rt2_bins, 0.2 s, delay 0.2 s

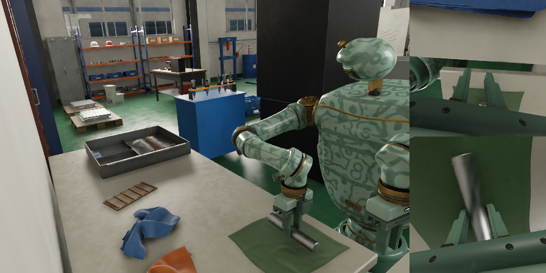R 470 -2 40, 0 -1 -100, -100 0 0, 32. L 440 231 130, 0 0 -100, 99 -15 0, 24. Base. Camera 1004 447 570, -47 -82 -32, -85 52 -7

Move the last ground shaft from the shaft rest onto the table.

0 128 129 124 128 128 128 253 128 128 128 128 128 128 199 128 128 128
